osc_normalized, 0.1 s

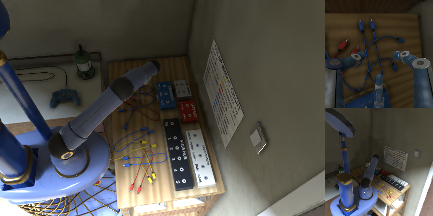R 405 468 886, -33 37 -87, 62 78 10, 64, tips 0 -40 147, 35 20 147, -35 20 147. Base. Camera 350 -536 2098, 12 55 -83, 99 -15 4

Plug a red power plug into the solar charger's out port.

[-0.015, -0.020, -0.010, -0.045, 0.113, -0.158, 0.09, 0.000, 0.000, 0.000, 0.000, 0.000, 0.000, 0.000, 0.000, 0.000, 0.000, 0.000, 0.000]
